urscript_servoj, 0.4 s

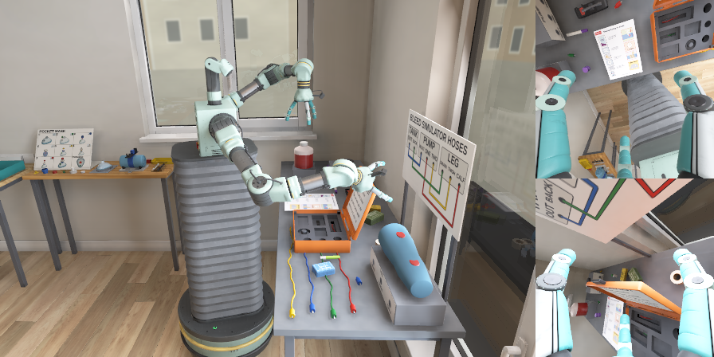R joints 21 64 -1 79 -93 66 -66, 578 -513 308, 78 45 -43, -37 -21 -90, 142, tips 0 -82 147, 71 41 147, -71 41 147. L joints 119 12 -92 88 -101 118 -53, 453 1 470, 0 0 -100, 0 -100 0, 142, tips 0 82 147, 71 -41 147, -71 -41 147. Torso joints 446. Base. Camera -84 -1677 828, 19 92 -35, 98 -21 -3
servoj([0.3680, 1.1175, -0.0099, 1.3799, -1.6190, 1.1540, -1.1577]) # right
rq_move(0) # right
set_thumb([0.000, -0.082, 0.147]) # right
set_index([0.071, 0.041, 0.147]) # right
set_middle([-0.071, 0.041, 0.147]) # right
servoj([2.0798, 0.2158, -1.5977, 1.5329, -1.7690, 2.0538, -0.9262]) # left
rq_move(0) # left
set_thumb([0.000, 0.082, 0.147]) # left
set_index([0.071, -0.041, 0.147]) # left
set_middle([-0.071, -0.041, 0.147]) # left
set_torso([0.446])
set_base([0.000, 0.000, 0.0000])

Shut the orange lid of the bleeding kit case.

servoj([0.3913, 1.0320, -0.0573, 1.3835, -1.6784, 1.0926, -1.1355]) # right
servoj([2.0791, 0.2160, -1.5975, 1.5342, -1.7693, 2.0531, -0.9251]) # left
set_base([0.000, 0.000, -0.0002])
